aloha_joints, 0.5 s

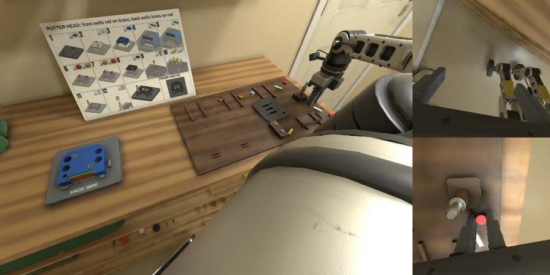R joints 101 108 -114 69 -88 76 -28, 186 -701 26, 0 0 -100, -19 -98 0, 16. L joints 105 84 -82 125 -75 108 -140, 310 342 224, 0 0 -100, -7 -100 0, 110. Torso joints 420. Base. Head -44 51. Camera 95 -53 437, 46 -43 -78, -69 -72 0
[1.829, 1.460, -1.425, 2.179, -1.309, 1.882, -2.448, 1.00, 1.758, 1.879, -1.986, 1.196, -1.532, 1.331, -0.481, 0.15, 0.420, 0.000, 0.000, 0.000, -0.762, 0.890]

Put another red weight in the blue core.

[1.829, 1.461, -1.425, 2.180, -1.309, 1.882, -2.448, 1.00, 1.749, 1.887, -1.943, 1.207, -1.546, 1.363, -0.477, 0.00, 0.420, 0.000, 0.000, 0.000, -0.759, 0.889]
